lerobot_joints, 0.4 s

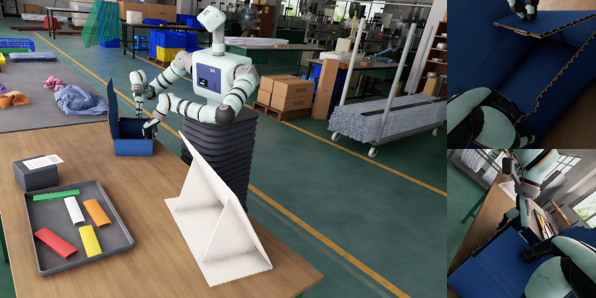R joints 26 40 -14 126 86 -90 19, 431 -140 911, 10 14 -98, 56 81 17, 81, tips 12 -11 103, 18 87 105, 4 89 105. L joints 66 38 -65 105 74 -84 67, 471 26 846, -13 10 -99, -80 58 17, 0, tips 13 -33 104, 18 -43 104, 4 -43 105. Torso joints 230. Base. Camera 1300 1231 1462, -68 -61 -40, -70 71 10
{"right_j1.pos": 26.1, "right_j2.pos": 40.4, "right_j3.pos": -13.8, "right_j4.pos": 126.2, "right_j5.pos": 86.5, "right_j6.pos": -90.1, "right_j7.pos": 18.8, "right_grip.pos": 100, "right_thumb_x.pos": 12.5, "right_thumb_y.pos": -10.7, "right_thumb_z.pos": 102.9, "right_index_x.pos": 17.9, "right_index_y.pos": 86.6, "right_index_z.pos": 105.0, "right_middle_x.pos": 4.0, "right_middle_y.pos": 88.9, "right_middle_z.pos": 105.0, "left_j1.pos": 66.1, "left_j2.pos": 37.9, "left_j3.pos": -64.6, "left_j4.pos": 104.8, "left_j5.pos": 73.8, "left_j6.pos": -84.4, "left_j7.pos": 67.3, "left_grip.pos": 0, "left_thumb_x.pos": 12.5, "left_thumb_y.pos": -33.2, "left_thumb_z.pos": 103.9, "left_index_x.pos": 17.7, "left_index_y.pos": -42.6, "left_index_z.pos": 103.9, "left_middle_x.pos": 4.1, "left_middle_y.pos": -42.8, "left_middle_z.pos": 104.6, "t1.pos": 230.2, "forward.pos": 0.0, "left.pos": 0.0, "turn_left.pos": 0.0}

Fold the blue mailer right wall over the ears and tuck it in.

{"right_j1.pos": 27.8, "right_j2.pos": 37.7, "right_j3.pos": -17.5, "right_j4.pos": 121.7, "right_j5.pos": 83.3, "right_j6.pos": -92.1, "right_j7.pos": 18.3, "right_grip.pos": 100, "right_thumb_x.pos": 12.5, "right_thumb_y.pos": -10.8, "right_thumb_z.pos": 102.9, "right_index_x.pos": 18.0, "right_index_y.pos": 89.8, "right_index_z.pos": 103.7, "right_middle_x.pos": 3.0, "right_middle_y.pos": 92.9, "right_middle_z.pos": 105.0, "left_j1.pos": 65.8, "left_j2.pos": 37.8, "left_j3.pos": -64.8, "left_j4.pos": 104.5, "left_j5.pos": 73.7, "left_j6.pos": -84.3, "left_j7.pos": 67.1, "left_grip.pos": 0, "left_thumb_x.pos": 18.6, "left_thumb_y.pos": -69.0, "left_thumb_z.pos": 80.5, "left_index_x.pos": 15.7, "left_index_y.pos": -23.6, "left_index_z.pos": 92.9, "left_middle_x.pos": 4.2, "left_middle_y.pos": -27.9, "left_middle_z.pos": 95.7, "t1.pos": 229.2, "forward.pos": 0.0, "left.pos": 0.0, "turn_left.pos": 0.0}
